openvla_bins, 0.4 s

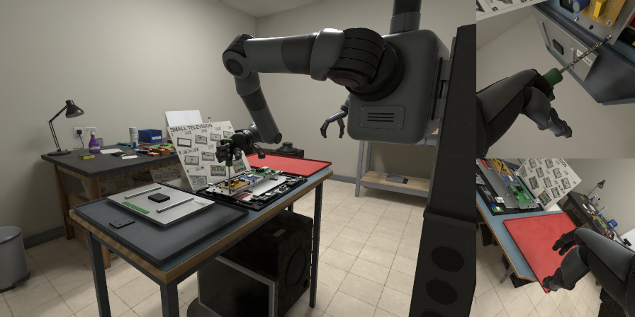R 508 -124 1380, 1 98 21, -98 -4 22, 63, tips 16 7 123, 27 86 125, 6 86 125, -16 86 121. L -51 4 868, -20 40 -90, 95 -16 -28, 30, tips 16 6 124, 24 -40 68, 6 -40 66, -13 -36 59. Base. Camera 370, -1 -98 -22

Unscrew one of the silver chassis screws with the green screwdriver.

128 128 128 128 128 128 165 128 128 128 128 128 128 128 128 128 128 128 128 143 128 127 126 71 115 80 128 128 128 128 128 128 128 130 127 128 125 130 128 128 128
